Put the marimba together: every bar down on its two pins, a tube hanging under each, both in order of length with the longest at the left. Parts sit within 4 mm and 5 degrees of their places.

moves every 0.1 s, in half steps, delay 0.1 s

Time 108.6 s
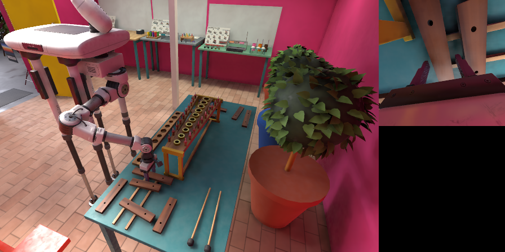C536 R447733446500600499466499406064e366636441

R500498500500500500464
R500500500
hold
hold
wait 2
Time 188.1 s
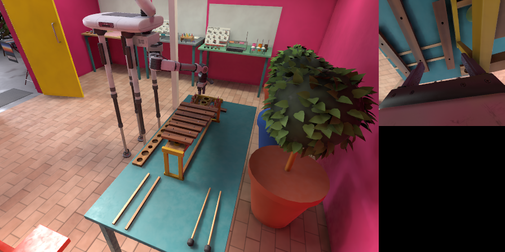C536 R527696625500600500463500407091e445617595

R501568502e512540499
R500566500e510536499
R500566500e508538500
R500564500
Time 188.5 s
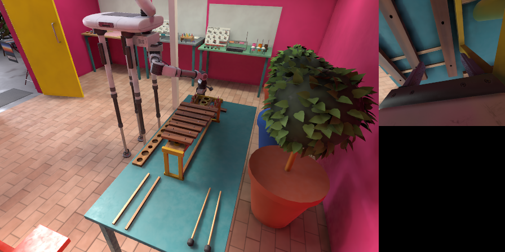C536 R527710625501600500463500407088e447625594

R500556500
R500542500
R500524500
R500508500
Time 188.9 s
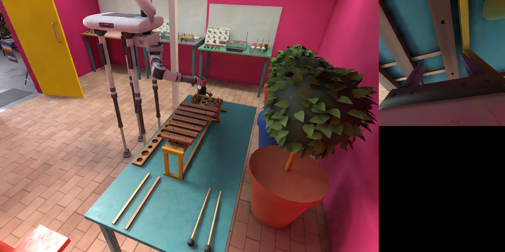C536 R527721625501600500463500407088e449632594

hold
hold
R499512498499500502500
R499526498
R500536500499500502500
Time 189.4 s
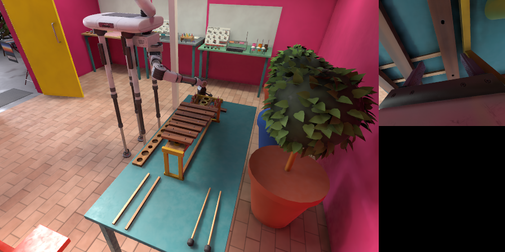C536 R527723625500600499463500407088e449633594

R502536499
R500532500
R500526500
R500516500
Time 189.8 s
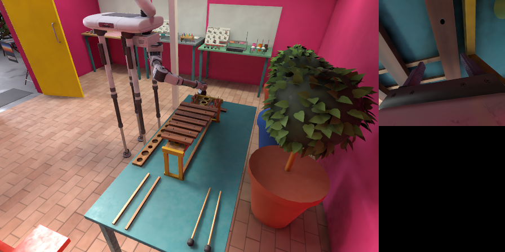C536 R527730624499600499463499407088e451637595

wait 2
R500500500500500500460
R500500500500500500460
R500500500500500500460
hold
